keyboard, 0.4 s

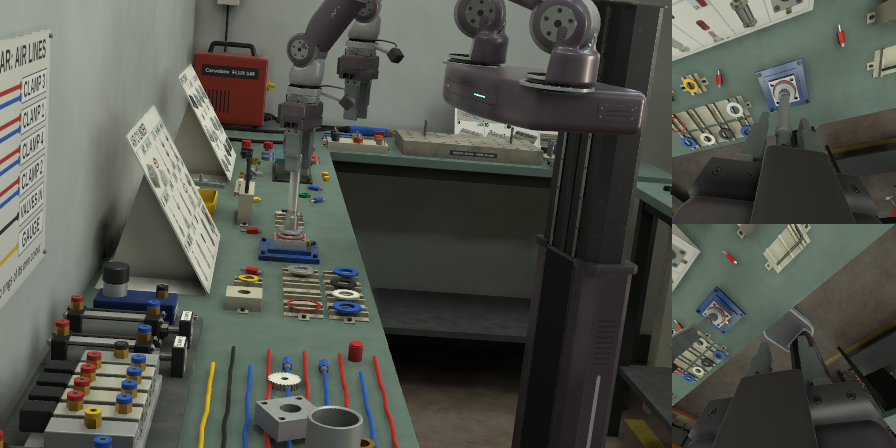R 66 271 2230, 0 100 0, 44 0 90, 40. L -43 357 2042, 0 100 0, 39 0 92, 42. Base. Camera 543, 2 22 97, 100 -9 0

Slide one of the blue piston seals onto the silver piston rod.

L> d1 r26
